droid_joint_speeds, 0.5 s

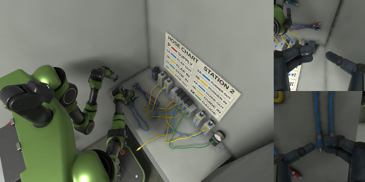R joints -60 32 56 -37 -72 -109, 434 271 26, -1 0 -100, -100 7 0, 16, tips 0 -17 128, 12 17 130, -12 17 130. L joints 31 -11 144 -19 -85 -115, 418 420 247, 57 0 -82, 0 100 0, 24, tips 0 21 130, 12 -20 131, -12 -20 131. Torso joints 678. Base. Camera 212 -380 1277, 22 48 -85, 83 -54 -10

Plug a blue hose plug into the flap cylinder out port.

[0.00, 0.04, -0.19, -0.03, 0.12, 0.10, 0.85, 0.000, -0.003, 0.003, 0.000, -0.001, 0.002, 0.000, 0.002, 0.002, 0.00, 0.00, 0.00, 0.00, 0.00, 0.00, 0.81, 0.000, 0.000, 0.000, 0.000, 0.000, 0.000, 0.000, 0.000, 0.000, 0.000, 0.000, 0.000, 0.000]
